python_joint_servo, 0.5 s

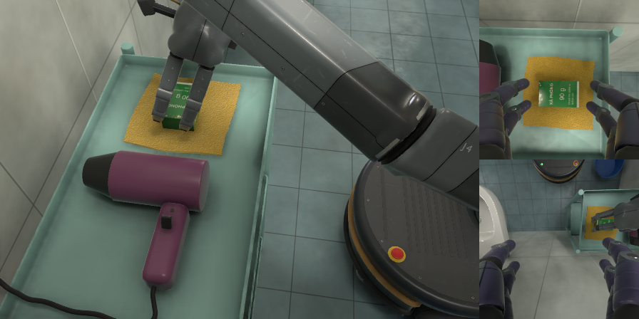R joints 110 13 -94 66 107 -98 -37, 730 -10 1101, 0 0 -100, 0 100 0, 151, tips 22 -87 176, 22 87 176, -22 87 176, -22 -87 176. L joints 45 41 -36 93 -133 92 -62, 710 213 863, 34 0 -94, 0 -100 0, 107, tips 22 64 176, 22 -63 176, -22 -63 176, -22 63 176. Torso joints 570. Camera 538 698 1356, 9 -58 -81, -99 -15 -1
right.servo_j([1.912, 0.234, -1.640, 1.149, 1.871, -1.716, -0.647])
right.gripper.move(0.151)
right.move_thumb(0.022, -0.087, 0.176)
right.move_index(0.022, 0.087, 0.176)
right.move_middle(-0.022, 0.087, 0.176)
right.move_ring(-0.022, -0.087, 0.176)
left.servo_j([0.782, 0.717, -0.621, 1.618, -2.322, 1.598, -1.087])
left.gripper.move(0.107)
left.move_thumb(0.022, 0.064, 0.176)
left.move_index(0.022, -0.063, 0.176)
left.move_middle(-0.022, -0.063, 0.176)
left.move_ring(-0.022, 0.063, 0.176)
torso.move(0.570)

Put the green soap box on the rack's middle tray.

left.servo_j([0.750, 0.719, -0.640, 1.601, -2.337, 1.545, -1.087])
left.gripper.move(0.108)
left.move_thumb(0.022, 0.063, 0.176)
